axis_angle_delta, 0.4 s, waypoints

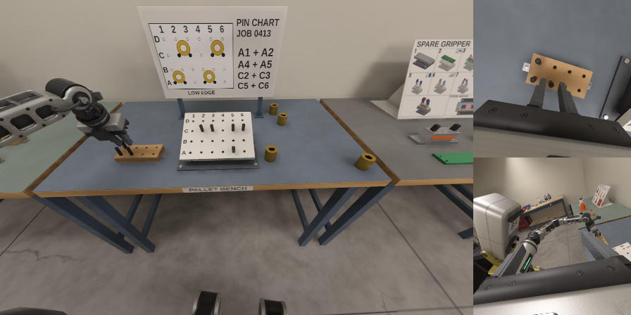R 379 -107 520, -31 94 -16, 95 28 -15, 110. L 517 451 85, 33 7 -94, 21 -98 0, 25. Base. Head 6 44. Camera 122 8 434, 71 7 -70, 10 -99 0

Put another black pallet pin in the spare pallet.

left position: 0.0 -0.1 -3.7
base: 0.0 0.0 0.0
head: 0.1 -0.1
